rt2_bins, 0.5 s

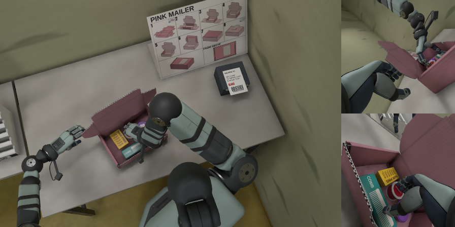R 428 -65 842, 2 0 -100, 98 21 2, 58, tips 13 4 105, 18 76 106, 3 73 105, -10 74 102. L 542 93 919, 3 -63 -77, -4 77 -64, 36, tips 13 -15 104, 17 -64 105, 3 -64 105, -11 -64 102. Base. Camera 75 55 2143, 24 -22 -95, -66 -75 0

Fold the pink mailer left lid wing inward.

0 128 128 127 128 128 128 61 128 128 128 128 127 128 128 129 128 128 128 128 99 125 129 144 129 144 142 128 128 128 128 128 128 128 128 128 128 128 128 128 128 128
